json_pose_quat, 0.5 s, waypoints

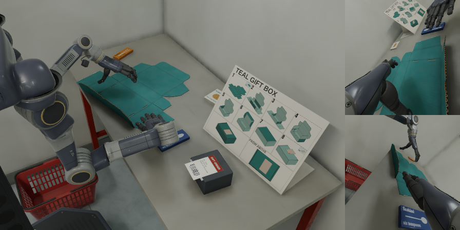R 447 -141 842, 7 23 -97, 32 92 24, 28, tips 55 104 74, 26 141 100, 4 153 102, -17 145 97, -40 123 85. L 517 215 881, 7 -6 -100, -74 67 -10, 96, tips 15 36 106, 21 -130 107, 4 -130 108, -13 -131 104, -31 -125 83. Base. Camera -60 -914 1774, 47 59 -66, 78 -62 0
{"right": {"position": [0.447, -0.141, 0.842], "rotation": [0.018, 0.168, 0.979, 0.119], "gripper": 0.028, "thumb": [0.055, 0.104, 0.074], "index": [0.026, 0.141, 0.100], "middle": [0.004, 0.153, 0.102], "ring": [-0.017, 0.145, 0.097], "little": [-0.040, 0.123, 0.085]}, "left": {"position": [0.517, 0.215, 0.881], "rotation": [0.021, -0.405, 0.913, -0.043], "gripper": 0.096, "thumb": [0.015, 0.036, 0.106], "index": [0.021, -0.130, 0.107], "middle": [0.004, -0.130, 0.108], "ring": [-0.013, -0.131, 0.104], "little": [-0.031, -0.125, 0.083]}, "base": [0.000, 0.000, 0.000]}

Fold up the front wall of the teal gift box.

{"right": {"position": [0.474, -0.141, 0.831], "rotation": [0.018, 0.143, 0.981, 0.128], "thumb": [0.056, 0.105, 0.074], "index": [0.027, 0.143, 0.097], "middle": [0.003, 0.153, 0.102], "ring": [-0.018, 0.145, 0.097]}, "left": {"position": [0.512, 0.217, 0.888], "rotation": [0.022, -0.438, 0.897, -0.045], "ring": [-0.012, -0.132, 0.104]}}
